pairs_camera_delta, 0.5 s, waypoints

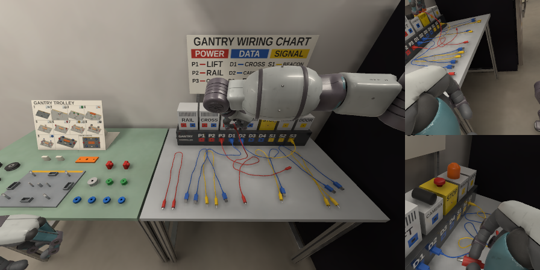R 150 -31 652, -4 52 85, 99 -6 9, 0, tips 25 42 133, 29 69 136, 9 56 78. L -413 314 354, 13 91 41, -86 30 -40, 11, tips 24 -36 133, 26 -81 135, 8 -54 93. Base. Head 0 37. Camera 608, 0 -80 -60

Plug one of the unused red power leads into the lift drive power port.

R: position x=-12 y=+36 z=+103 rotation rx=-1.3 ry=+5.9 rz=+3.9 thumb thumb_x=+1 thumb_y=+13 thumb_z=-6 index index_x=+1 index_y=-13 index_z=-9 middle middle_x=+0 middle_y=+0 middle_z=+1 | L: position x=+0 y=+1 z=+1 rotation rx=-0.1 ry=+0.0 rz=-0.1 grip=-1 thumb thumb_x=+0 thumb_y=+0 thumb_z=+0 index index_x=+0 index_y=+0 index_z=+0 middle middle_x=+0 middle_y=+0 middle_z=+0 | base forward=+0 left=+0 turn_left=+0.0 | head pan=-0.2 tilt=+0.0
